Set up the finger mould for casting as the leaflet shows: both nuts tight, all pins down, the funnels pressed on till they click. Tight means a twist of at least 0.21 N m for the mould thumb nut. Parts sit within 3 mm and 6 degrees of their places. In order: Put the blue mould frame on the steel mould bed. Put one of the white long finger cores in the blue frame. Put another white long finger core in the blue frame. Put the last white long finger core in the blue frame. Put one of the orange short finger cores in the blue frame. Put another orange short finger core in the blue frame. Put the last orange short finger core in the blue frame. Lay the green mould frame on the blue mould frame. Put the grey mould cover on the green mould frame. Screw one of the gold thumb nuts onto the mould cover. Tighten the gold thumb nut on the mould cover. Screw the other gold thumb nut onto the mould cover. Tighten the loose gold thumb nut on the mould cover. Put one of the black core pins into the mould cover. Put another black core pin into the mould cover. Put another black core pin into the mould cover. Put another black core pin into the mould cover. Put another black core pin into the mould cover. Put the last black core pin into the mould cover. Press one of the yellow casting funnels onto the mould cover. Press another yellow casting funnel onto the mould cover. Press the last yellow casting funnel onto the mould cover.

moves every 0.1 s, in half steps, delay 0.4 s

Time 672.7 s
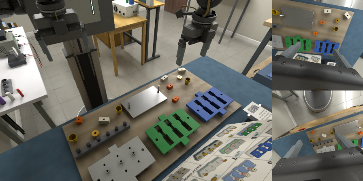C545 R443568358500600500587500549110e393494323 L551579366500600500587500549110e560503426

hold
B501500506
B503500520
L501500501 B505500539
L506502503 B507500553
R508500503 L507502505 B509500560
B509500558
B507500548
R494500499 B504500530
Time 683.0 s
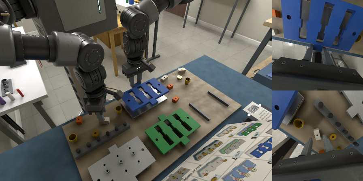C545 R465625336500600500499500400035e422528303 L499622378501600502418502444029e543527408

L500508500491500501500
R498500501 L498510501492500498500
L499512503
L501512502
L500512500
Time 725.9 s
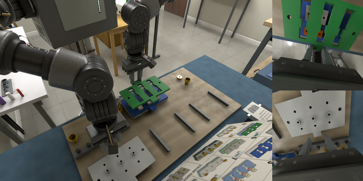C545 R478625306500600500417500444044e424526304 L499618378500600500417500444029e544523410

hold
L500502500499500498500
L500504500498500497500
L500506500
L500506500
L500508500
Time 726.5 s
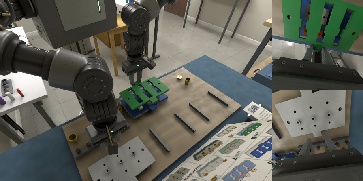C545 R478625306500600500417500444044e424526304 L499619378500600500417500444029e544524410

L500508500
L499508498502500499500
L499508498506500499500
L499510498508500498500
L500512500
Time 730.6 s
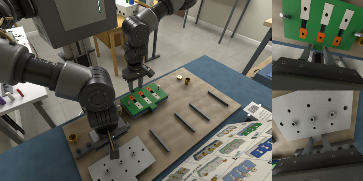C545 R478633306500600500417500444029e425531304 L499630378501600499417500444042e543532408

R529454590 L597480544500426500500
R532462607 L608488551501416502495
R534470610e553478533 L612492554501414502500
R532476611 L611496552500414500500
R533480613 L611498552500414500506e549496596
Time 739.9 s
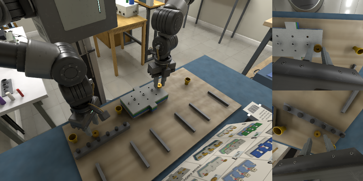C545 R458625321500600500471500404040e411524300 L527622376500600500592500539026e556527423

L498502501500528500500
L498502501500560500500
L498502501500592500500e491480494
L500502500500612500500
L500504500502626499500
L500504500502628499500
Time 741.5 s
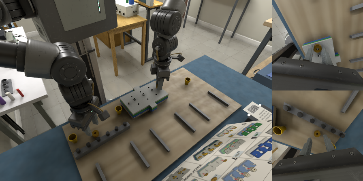C545 R458625321500600500471500404040e411524300 L526623376500600500498500400026e552518420

L501504497500626500500
L501504497500626500500e499502498
L501504497500628500500
L501504497500628500500e503506501
L501504497500628500500e503506501
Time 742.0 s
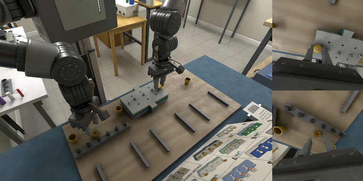C545 R458625321500600500471500404040e411524300 L527623376500600500412500452026e550516419

L501504497498628501500
L499504498498628501500e504504502
L499504498500628500500
L499504498500626500500e503508501
L499504498500624500500
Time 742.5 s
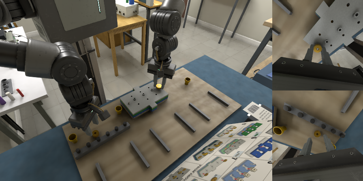C545 R458625321500600500471500404040e411524300 L527623376500600501415500552026e550515418

L499504498500612500500
L499502498500592500500
L501502497500556500500
hold
L501502497500506500500
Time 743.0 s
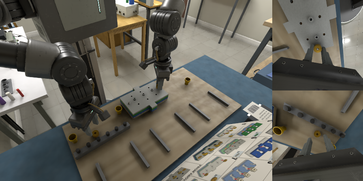C545 R458625321500600500471500404040e411524300 L527623376500600500503500600026e550515418

hold
hold
L500500500
hold
hold
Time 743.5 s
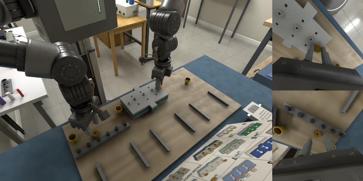C545 R458625321500600500471500404040e411524300 L527623376500600500544500590025e548513418

hold
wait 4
L500502500500472500515
L499502498500440500510
L501502497500406500500
L500502500500386500500
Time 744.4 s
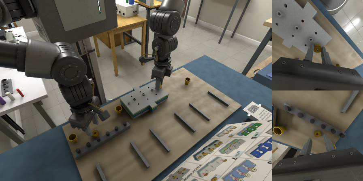C545 R458625321500600500471500404040e411524300 L527623376500600500545500589025e548513418

L501502502500376500500
L501500502500372500500
L500500500500372500500e511522507
L500500500500374500500
L500500500499372498500
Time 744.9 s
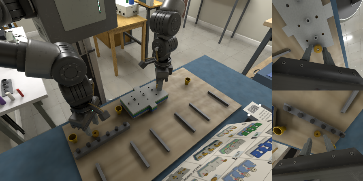C545 R458625321500600500471500404040e411524300 L527623376500600500493500600035e550517419

L500500500499372498500
L500500500500372500500e508522505
L500500500500372500500
L500500500500372500500
L498502501500372500500
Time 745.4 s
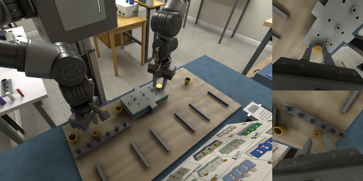C545 R458625321500600500471500404040e411524300 L527623376500600500410500543035e554523421

L500500500500372500500e505518504
L500500500500374500500e500498500
L500498500500372500500
L498498501500372500500e500500500
L498500501500374500500e500496500
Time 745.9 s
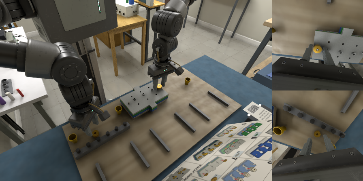C545 R458625321500600500471500404040e411524300 L527623376500600500419500442035e556529422

L502500499500374500500
L500500500500372500500e500498500
L501500502500372500500e500496500
L500500500500374500500
L500500500500374500500e499498498
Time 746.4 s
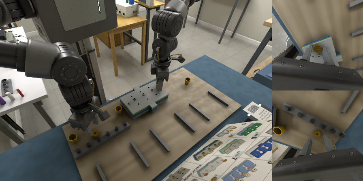C545 R458625321500600500471500404040e411524300 L527623376500600500510500401035e556529423

L500502500500372500500e499498498
L500500500500376500500
L498500501500388500500
L500498500500408500500e505512504
L501500502500444500500
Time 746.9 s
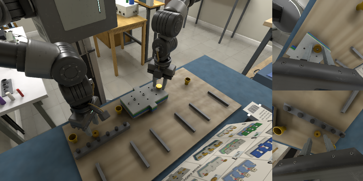C545 R458625321500600500471500404040e411524300 L527623376500600500592500460035e556530423

hold
hold
L498500501500500500500
hold
L500500500
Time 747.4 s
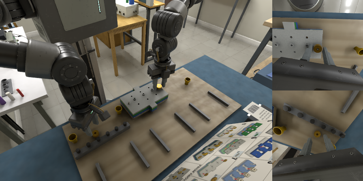C545 R458625321500600500471500404040e411524300 L527623376501600500591499541035e556531423

L500500500500516500465
L500500500500542500500
L500500500500574500500
L500500500500602500500e496476498
L500500500500620500500
L500500500500626500500
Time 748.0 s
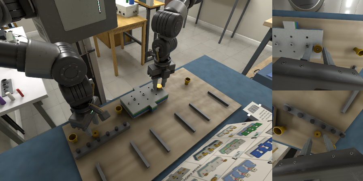C545 R458625321500600500471500404040e411524300 L527624376501600500593499537027e556531423

L500500500500628500500
L500500500500628500500e491476494
L500500500502628499500
L500500500502628499500
L502500499500628500500e489474493
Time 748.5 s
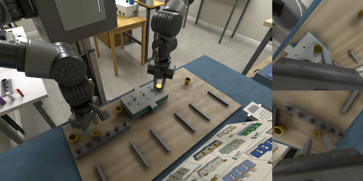C545 R458625321500600500471500404040e411524300 L527624376500600500588500452025e555527422

L502500499500628500500
L502500499500628500500
L502500499500626500500
L502500499500628500500e485474490
L502500499500628500500e489484493
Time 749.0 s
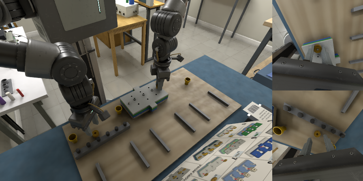C545 R458625321500600500471500404040e411524300 L527624376500600500500500400025e553522421

L501500497499628498500
L501500497500626500500e500498500
L501500497500626500500e503504501
L501500497500628500500
L501500497500626500500e500500500
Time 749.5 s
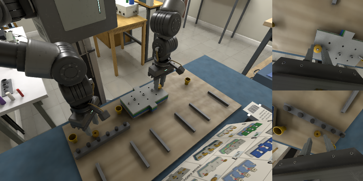C545 R458625321500600500471500404040e411524300 L527624376500600500413500451025e550516419

L499500498500626500500
L499500498500628500500e504506502
L499500498500628500500
L499500498500628500500e500498500
L499500498500626500500e500500500
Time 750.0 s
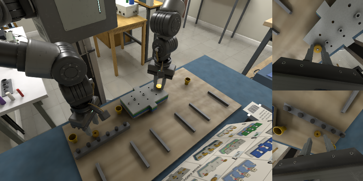C545 R458625321500600500471500404040e411524300 L527624376500600501414500551025e550516418

L499500498500618500500
L499500498500604500500
L499500498500574500500
L499500498500540500500
hold
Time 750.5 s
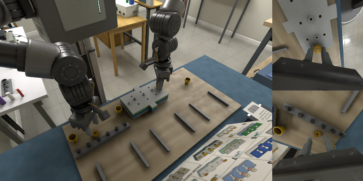C545 R458625321500600500471500404040e411524300 L527624376500600500502500600025e550516418

hold
hold
L500500500500470500515
L500500500500440500510
L500500500500406500500
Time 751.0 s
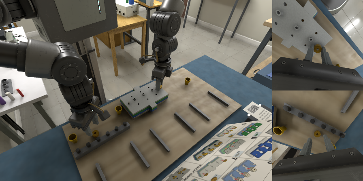C545 R458625321500600500471500404040e411524300 L527624376500600500544500590025e549514418

L498500501500388500500
L500500500500376500500
L500500500500372500500
L500500500500372500500e511522507
L500500500499372498500
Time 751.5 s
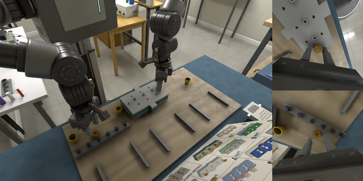C545 R458625321500600500471500404040e411524300 L527624376500600501502499600035e550516418

L500500500499374498500
L500500500500374500500
L499500503500372500500
L501500502500372500500e509520506
L500500500500372500500
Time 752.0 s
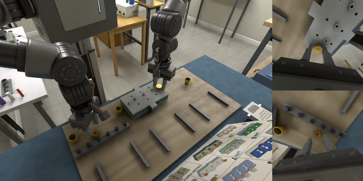C545 R458625321500600500471500404040e411524300 L527624375500600500414500551035e553522420

L500500500500372500500
L498500501500374500500e500506500
L500500500500374500500e496496498
L500498500500372500500
L500500500500372500500e500498500
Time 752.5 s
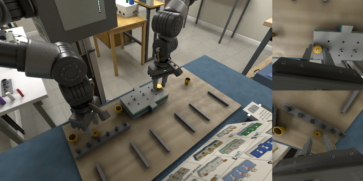C545 R458625321500600500471500404040e411524300 L527624376500600500413500450035e556528422

L500500500500374500500
L500500500500374500500e499502498
L499500503500372500500e500500500
L500498500500374500500e500496500
L500500500500372500500e495496496
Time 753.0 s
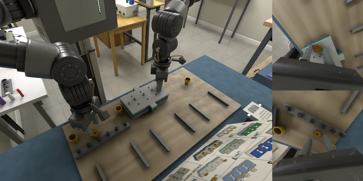C545 R458625321500600500471500404040e411524300 L527624376500600500501500400035e556530423

L500500500500372500500e495496496
L500500500500372500500
L500498500500376500500
L501500502501390502500e500508500
L500500500500408500500e499490498
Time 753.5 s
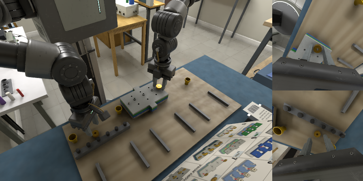C545 R458625321500600500471500404040e411524300 L527624376500600500588500452035e556529422

L500500500500442500500
hold
hold
hold
L500500500500528500465
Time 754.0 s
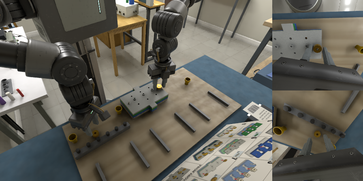C545 R459625321500600500471500404040e411524300 L527624376500600500592499539035e556530422

L498500501500560500500e495484496
L498500501500594500500
L500500500500614500500
L500500500500626500500e492476495
L500500500500628500500
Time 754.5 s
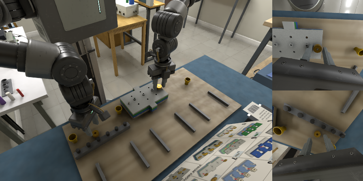C545 R459625321500600500471500404040e411524300 L527624376500600500594500534032e556530422

L501500502500628500500
L501500502500628500500e488474491
L501500502500628500500
L503500501500628500500
L502500499500626500500
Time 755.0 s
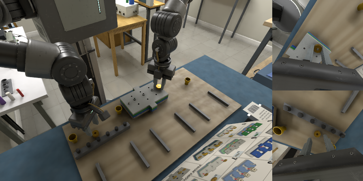C545 R458625321500600500471500404040e411524300 L526624376500600500582500443025e554524421

L502500499500626500500e485472490
L502500499500628500500e489480493
L502500499499630498500e492490495
L502500499500630500500
L502500499500628500500e500500500
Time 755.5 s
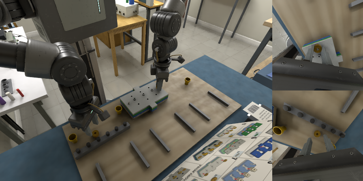C545 R458625321500600500471500404040e411524300 L526624376500600500491500400025e552519419

L501500497500626500500
L501500497500626500500e504506502
L501500497500628500500
L501500497500628500500e504504502
L501500497500628500500
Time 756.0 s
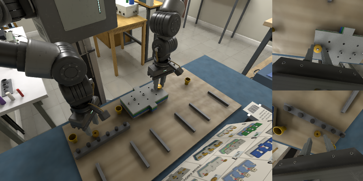C545 R458625321500600500471500404040e411524300 L527624376500600500408500460025e550516418

L498500497500626500500e499500498
L498500497500626500500e504504502
L498500497500628500500
L499500498500628500500e504506502
L499500498500626500500
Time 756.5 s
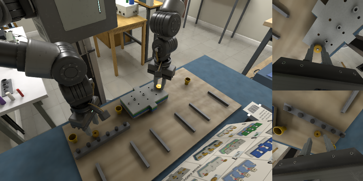C545 R458625321500600500471500404040e411524300 L527624376500600500420500560025e550516418

L497500499501612502500
L497500499501594502500
L497500499500556500500
L497500499500526500500
hold
